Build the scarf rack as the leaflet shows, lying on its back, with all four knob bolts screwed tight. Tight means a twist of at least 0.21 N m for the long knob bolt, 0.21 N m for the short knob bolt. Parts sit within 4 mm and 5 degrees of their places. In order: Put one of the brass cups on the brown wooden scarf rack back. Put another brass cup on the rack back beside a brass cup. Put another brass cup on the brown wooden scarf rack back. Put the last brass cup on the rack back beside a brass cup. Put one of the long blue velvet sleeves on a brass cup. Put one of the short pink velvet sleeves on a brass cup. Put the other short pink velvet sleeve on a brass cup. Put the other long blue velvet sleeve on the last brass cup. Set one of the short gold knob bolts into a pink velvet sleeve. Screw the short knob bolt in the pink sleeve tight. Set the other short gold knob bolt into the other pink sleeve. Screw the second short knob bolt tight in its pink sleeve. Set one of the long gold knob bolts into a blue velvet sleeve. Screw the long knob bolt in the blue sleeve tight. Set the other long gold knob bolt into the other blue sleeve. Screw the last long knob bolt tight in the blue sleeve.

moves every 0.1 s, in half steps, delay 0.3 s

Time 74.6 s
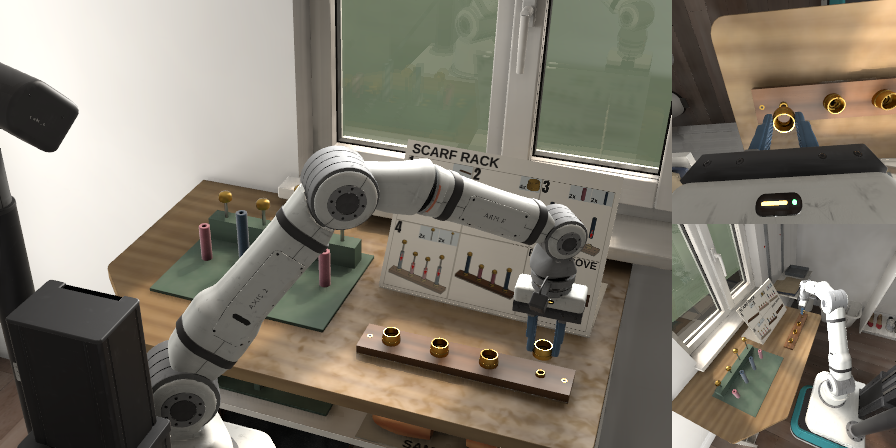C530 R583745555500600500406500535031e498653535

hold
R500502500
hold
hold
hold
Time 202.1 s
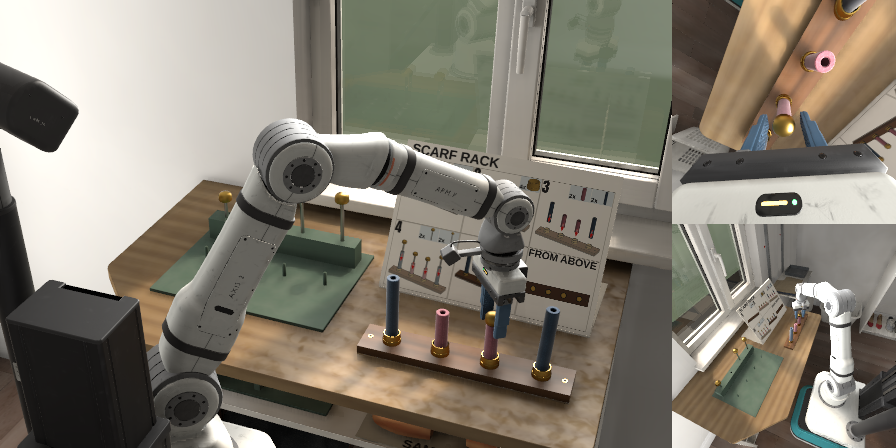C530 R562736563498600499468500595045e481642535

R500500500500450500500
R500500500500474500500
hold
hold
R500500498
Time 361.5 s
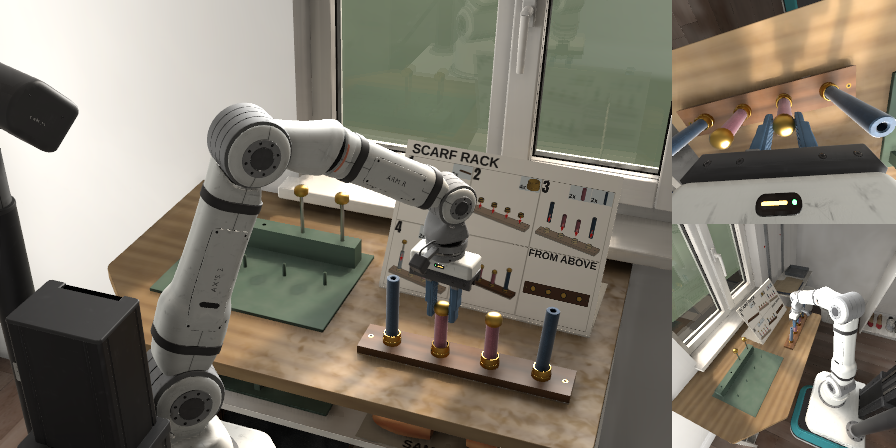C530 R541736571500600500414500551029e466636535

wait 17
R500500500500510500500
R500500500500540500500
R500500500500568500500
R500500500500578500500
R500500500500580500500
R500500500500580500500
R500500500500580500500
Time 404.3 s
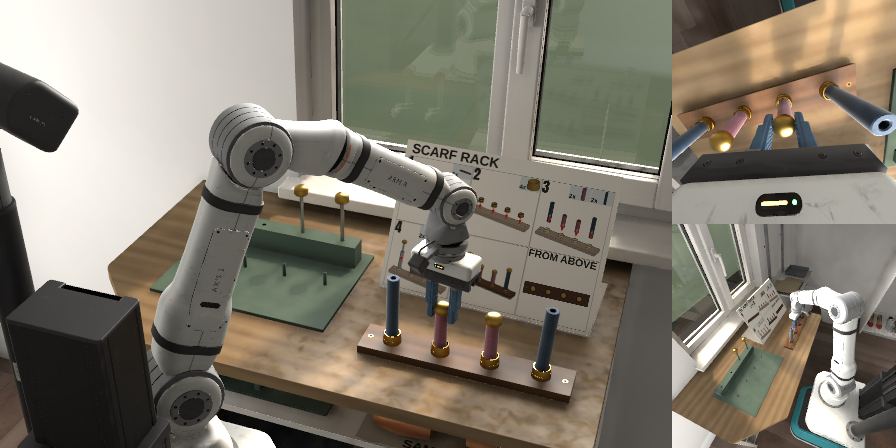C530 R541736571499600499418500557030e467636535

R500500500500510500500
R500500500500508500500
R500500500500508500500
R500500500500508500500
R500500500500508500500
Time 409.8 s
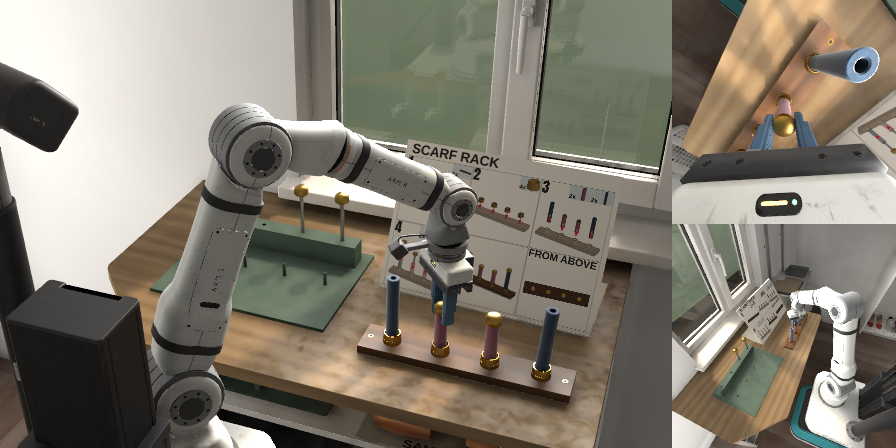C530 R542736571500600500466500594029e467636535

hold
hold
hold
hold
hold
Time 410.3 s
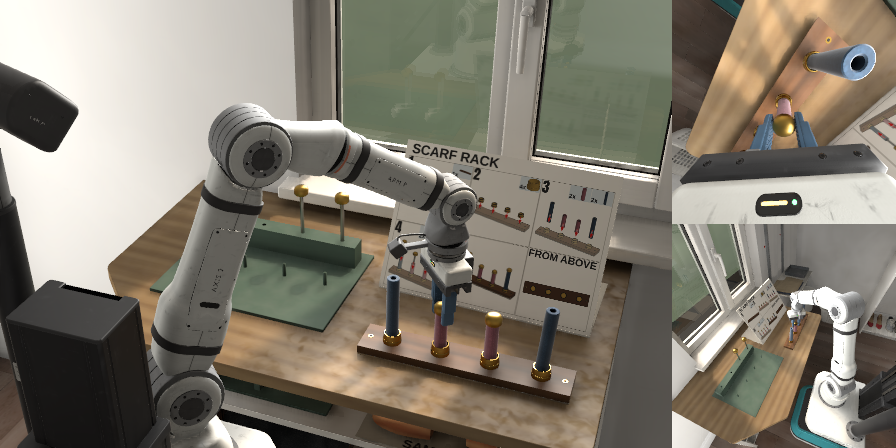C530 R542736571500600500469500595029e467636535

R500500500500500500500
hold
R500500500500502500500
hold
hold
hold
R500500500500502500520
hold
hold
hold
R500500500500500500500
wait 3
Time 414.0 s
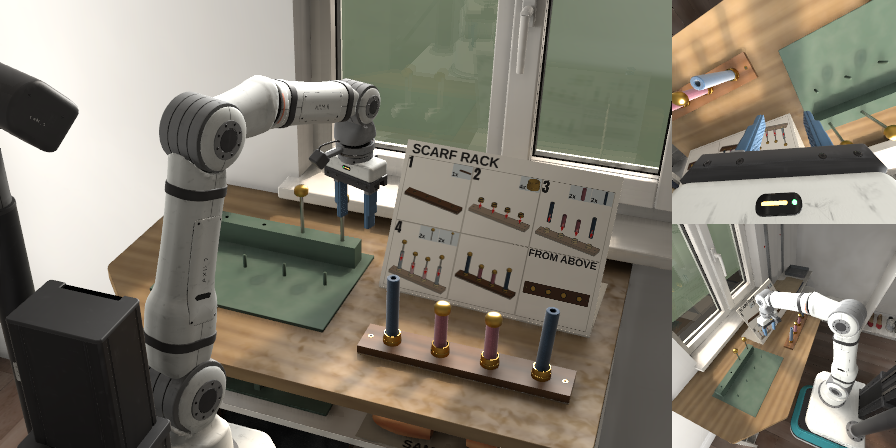C530 R501711616500600500423501563055e450633541

R440498571502476500500
R440498569502476500500
R444500570500476500500
R458510575500482502500
R472520578502490502500
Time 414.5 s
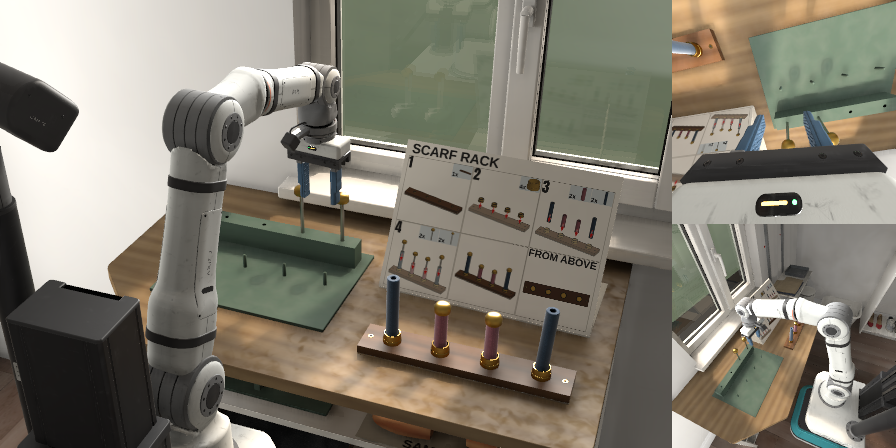C530 R484710635500600500410500544055e449635551

R486524577
R494524570
R500518552500500500500
R499510534
R499502516
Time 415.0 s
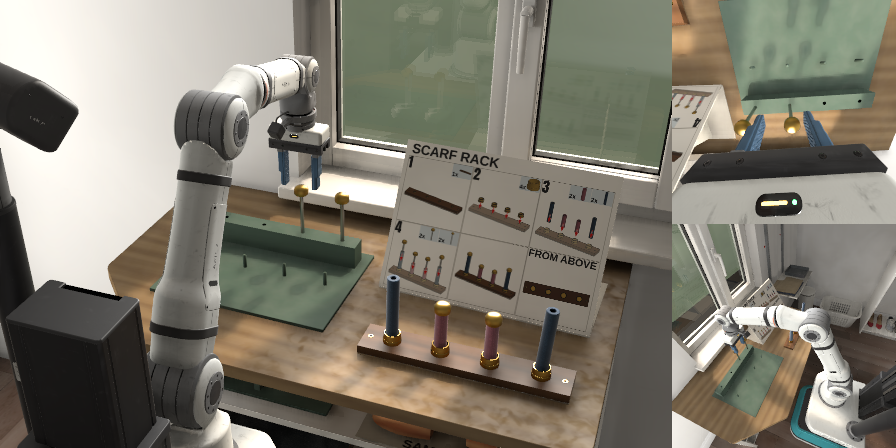C530 R478715655500600499406500535055e450643568

hold
hold
hold
hold
hold
hold
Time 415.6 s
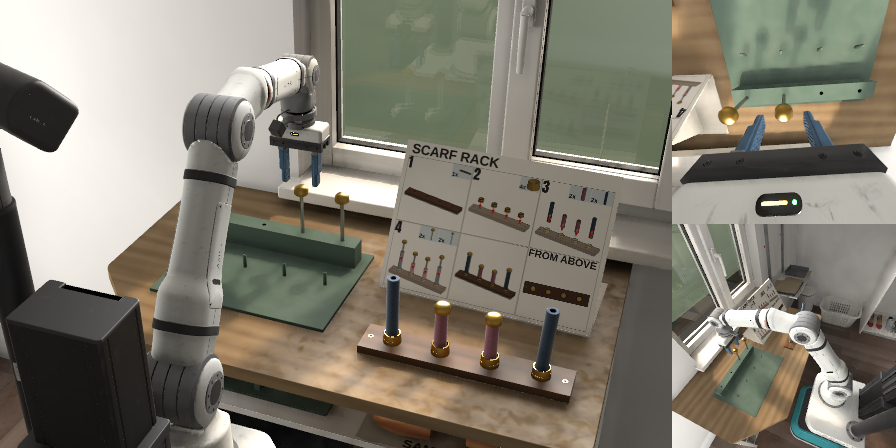C530 R478716660500600500406500535055e451645572

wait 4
R500510500
R500522500
R500534500
R500540498
R500532498
R500518500
R500508500
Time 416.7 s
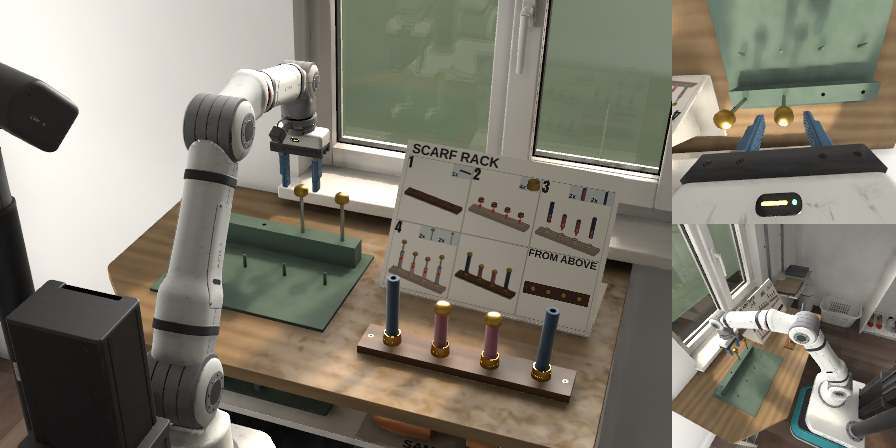C530 R478721660500600500406500535055e451646572

hold
hold
hold
hold
R500498500500500500460
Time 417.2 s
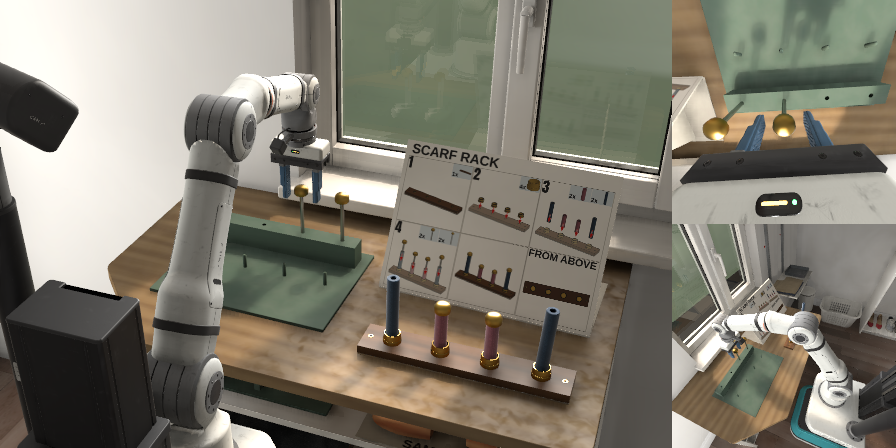C530 R478726660500600500406500535055e452646573

R500500500500500500460
R500500500500500500460
R500500500500500500460
R500498500500500500460
hold
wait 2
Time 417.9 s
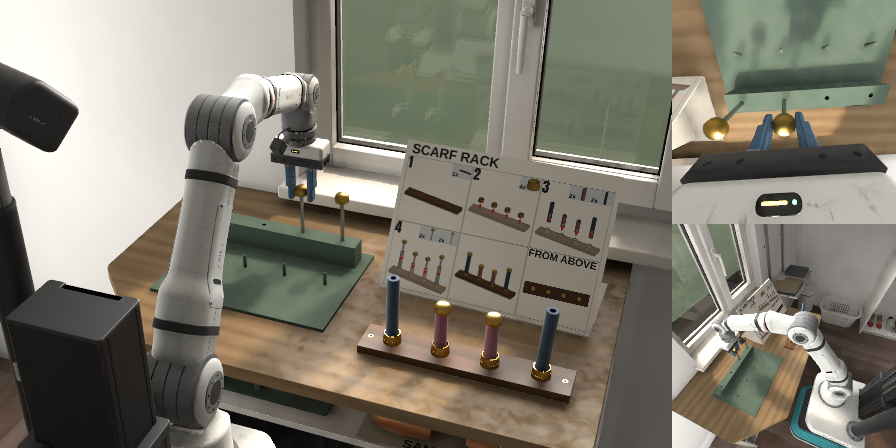C530 R478726660500600500406500535030e452646573

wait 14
R498478500
R498454500
R496428498
R496414494
R500410478
R503416460
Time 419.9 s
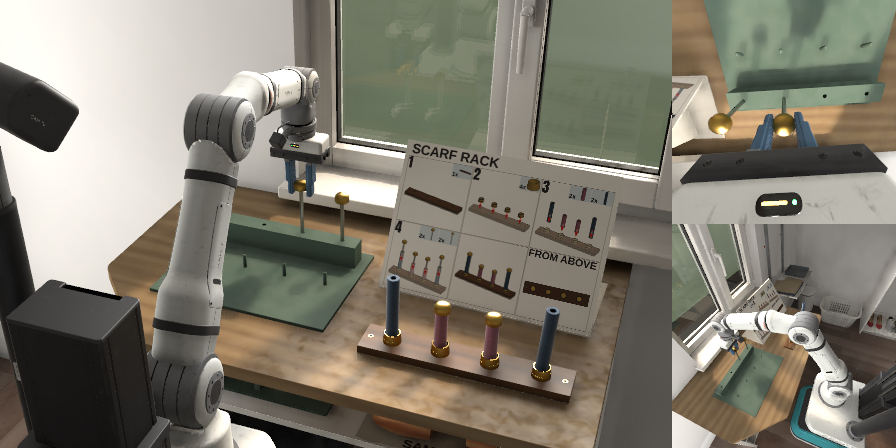C530 R477721660500600499406500535029e451646572

R505432440
R506444426
R511450419
R516452421
R534464429
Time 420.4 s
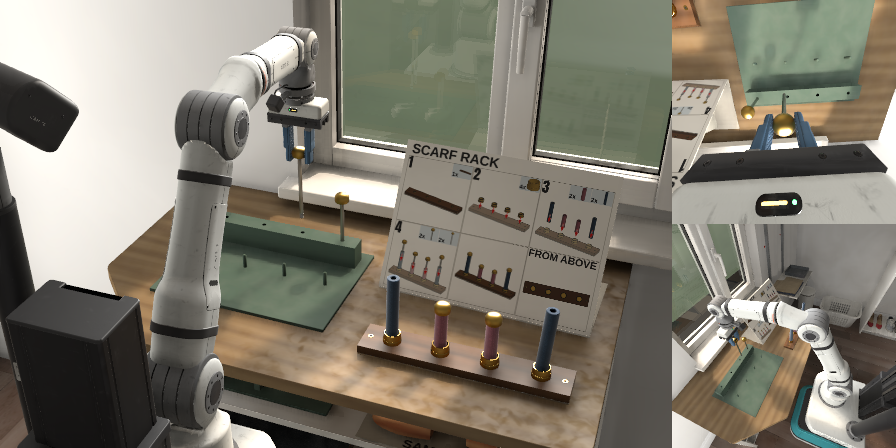C530 R478700652500600500406500535029e449640563

R554476434
R571484440
R579486444
R583488445
R585488441
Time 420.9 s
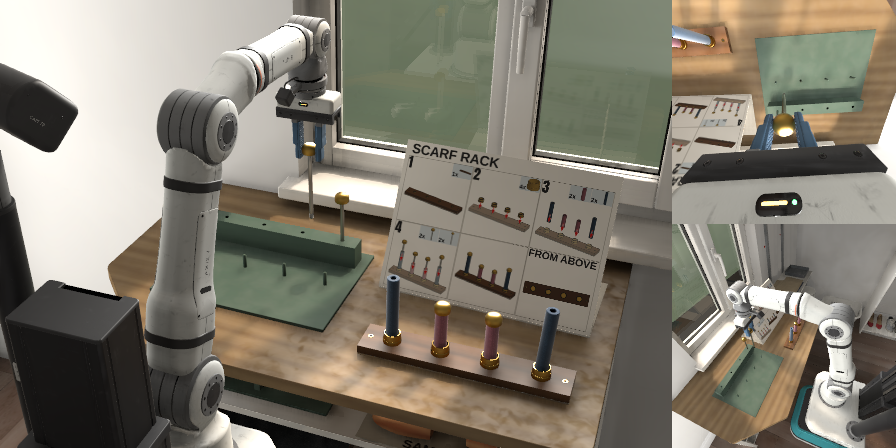C530 R487689630499600500406499535029e448634545

R585488441
R583490445
R581492446
R579490444
R579488442
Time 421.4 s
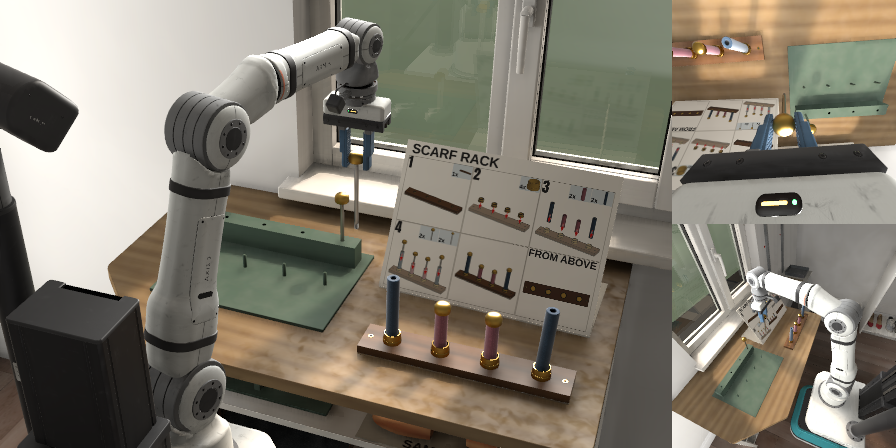C530 R510686615499600500406499535029e453633542

R577488442
R579488444
R579490446
R578492448
R577492446
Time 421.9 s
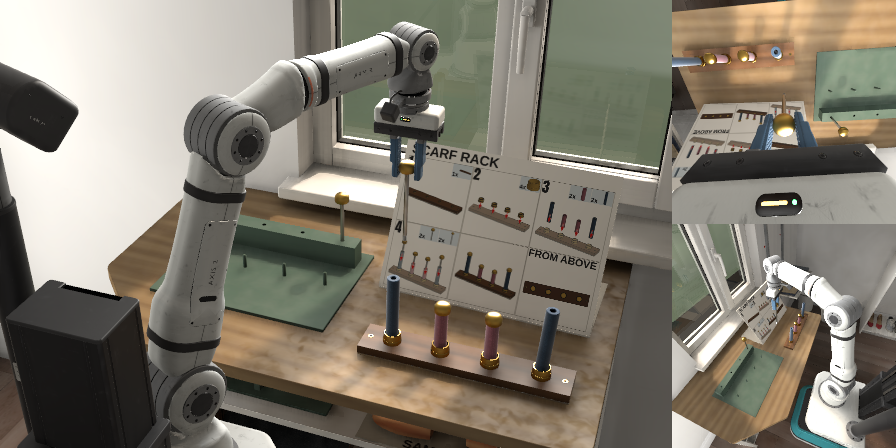C530 R531683599499600500406499535029e461635540

R579492444
R583490443
R583490441
R577492440
R569494437
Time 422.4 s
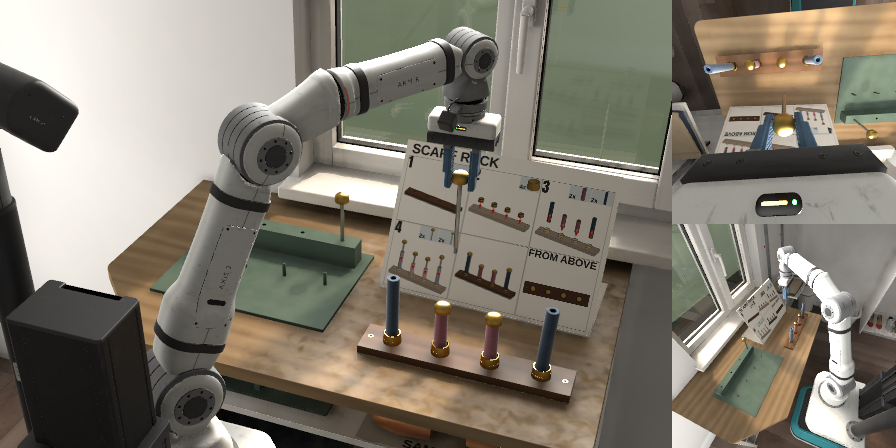C530 R550681586499600500406499535029e471638540

R566496433
R562498427
R556502426
R548510434
R536516447
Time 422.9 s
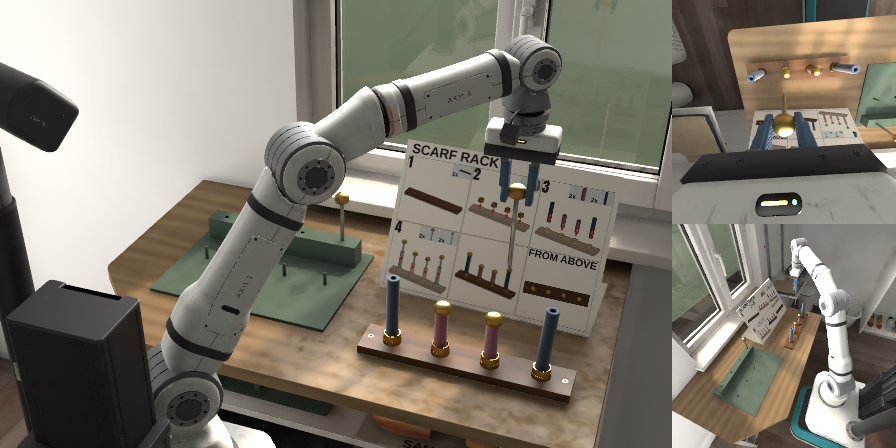C530 R572679567499600500406500535029e489647538

R521522470
R509524491
R500514500
hold
hold
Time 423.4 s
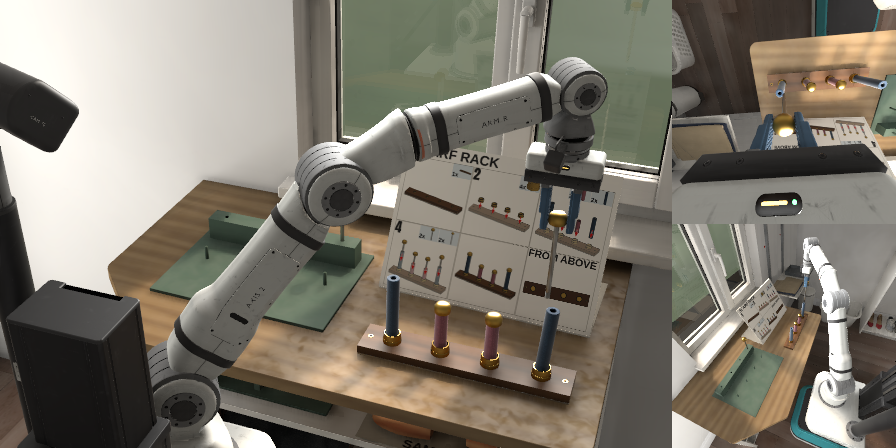C530 R582683554500600500406500535029e495650534

hold
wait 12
R506502500
R510504499
R512506497
R510504497
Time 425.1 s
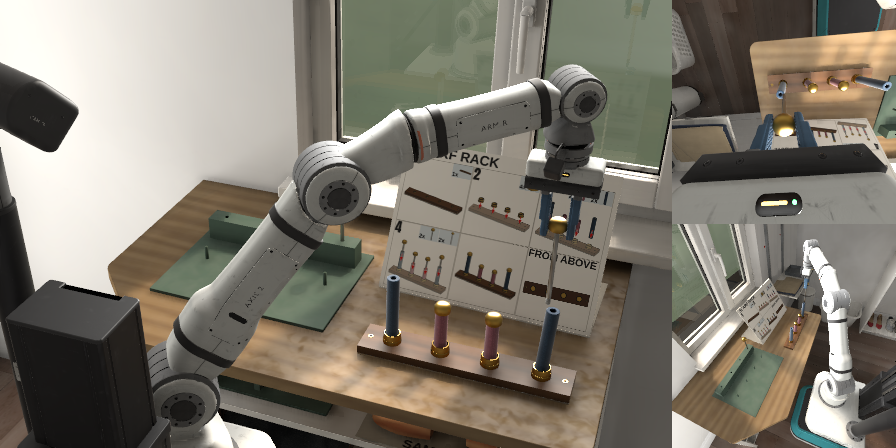C530 R582685554500600500406500535029e495650534

R506504498
hold
R500498500
hold
hold
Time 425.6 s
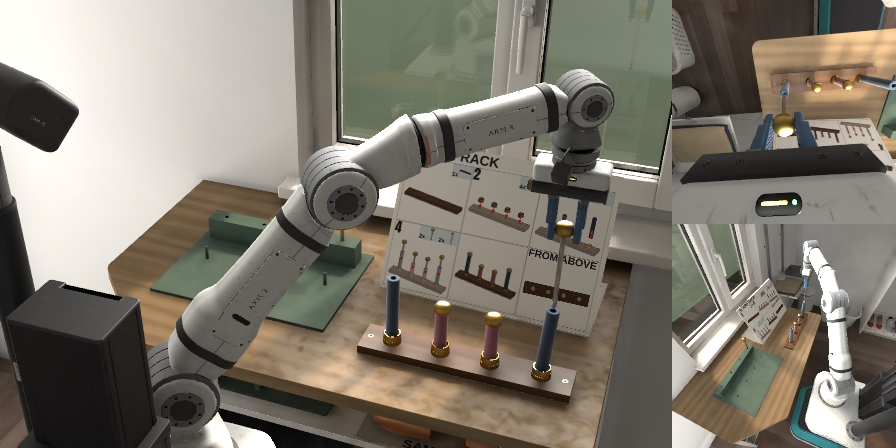C530 R585686554500600500406500535029e497652534

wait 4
R500500500
R500504500
R500506500
R500506500
R500506500
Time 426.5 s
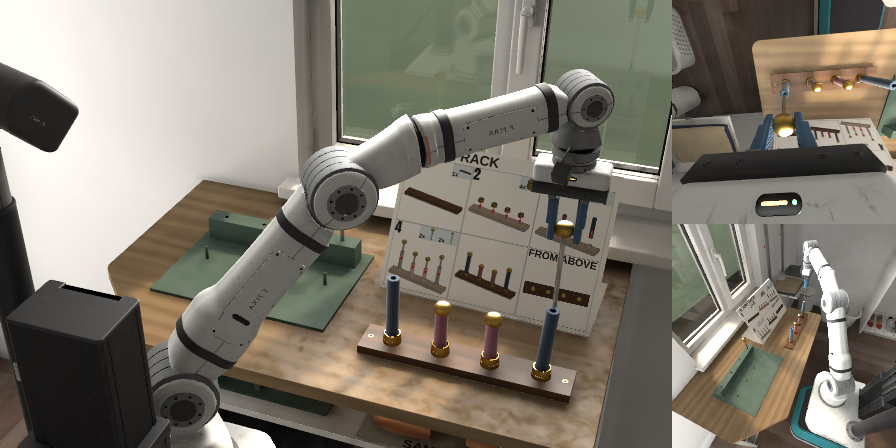C530 R585687554500600500406500535029e497652534

R500508500
R498508500
R498508500
R500506500
R500506500
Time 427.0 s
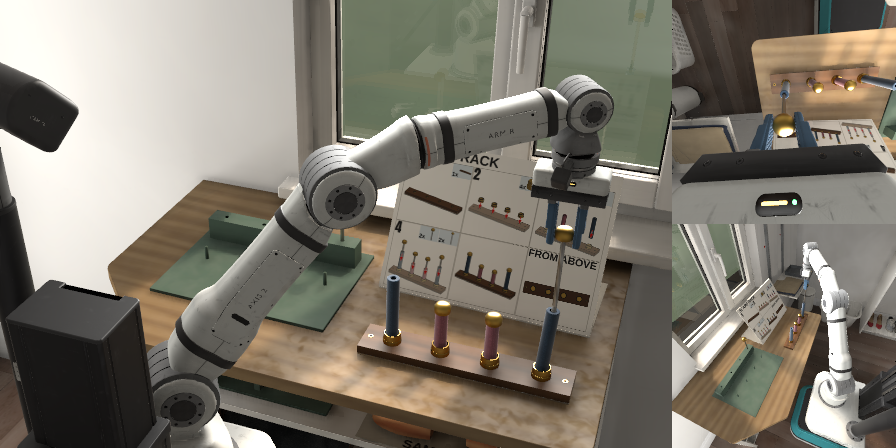C530 R585689554500600500406500535029e497651534

R500508500
R498510500
R498510500
R496508500
R496510500
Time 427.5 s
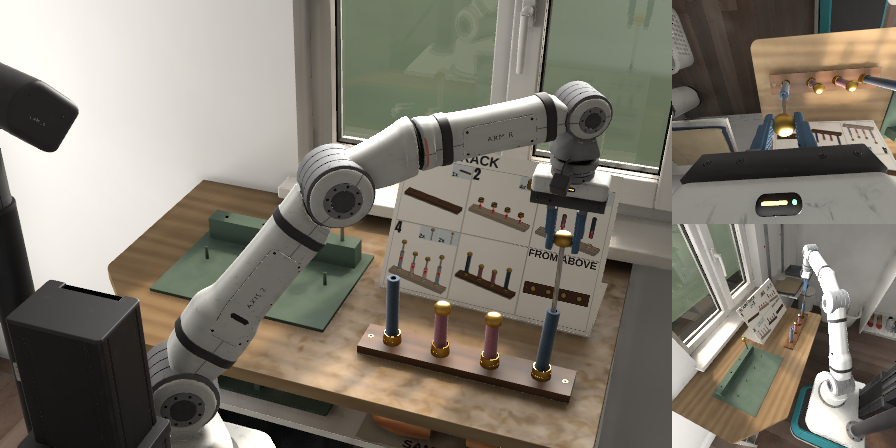C530 R585692554500600500406500535029e496651534

R496510500
R498510500
R498508500
R498508500
R496510500
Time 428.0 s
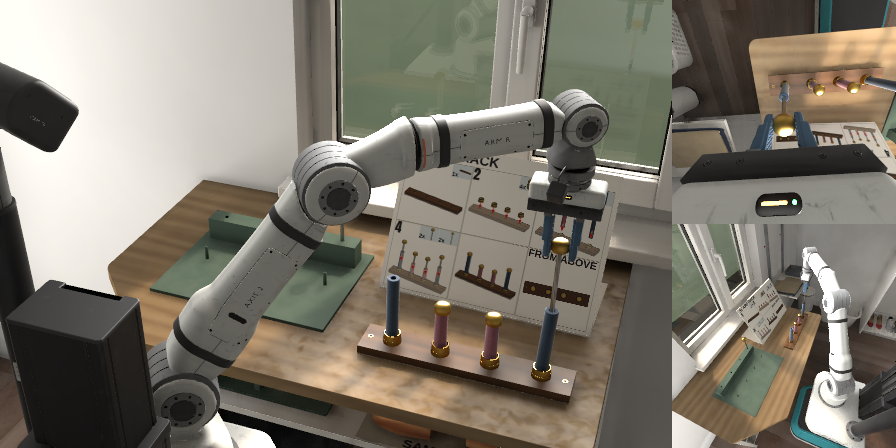C530 R584694554500600500406500535029e495650533

R496510500
R496508500
R498508500
R500510500
R500512500
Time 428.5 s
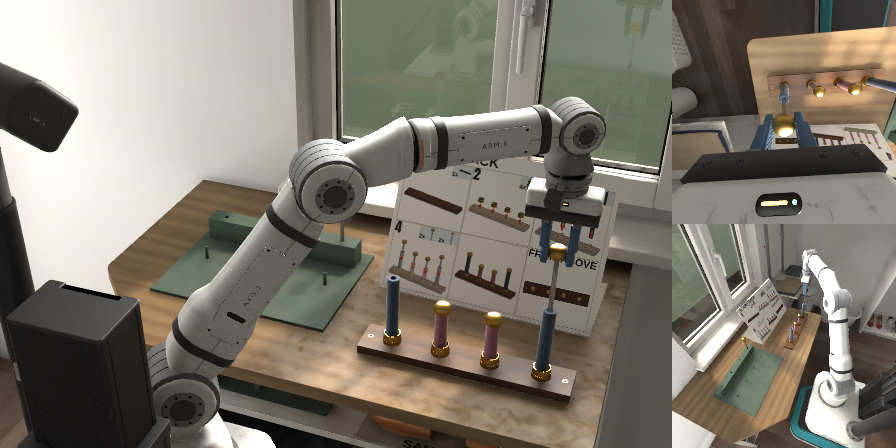C530 R583697554500600500406500535029e493649533

R498510500
R498508500
R500510500
R500510500
R498510500
